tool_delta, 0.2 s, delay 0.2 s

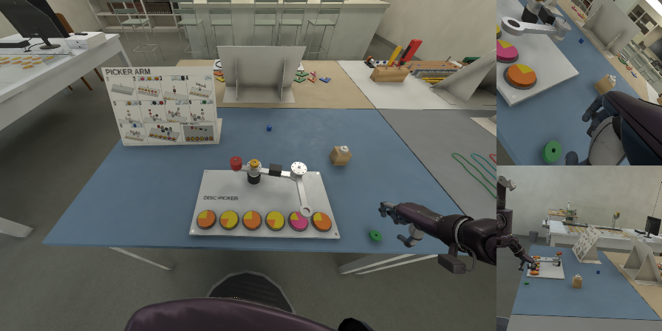R 364 433 148, -1 100 1, -21 -1 98, 29, tips 13 11 90, 13 68 92, 5 37 62, -8 34 56, -18 33 50. Base. Camera 513, 0 77 63, 100 0 0

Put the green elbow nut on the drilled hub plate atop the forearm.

R498497521501499500500t500500500i500500500m500500499l500499500 B500500500
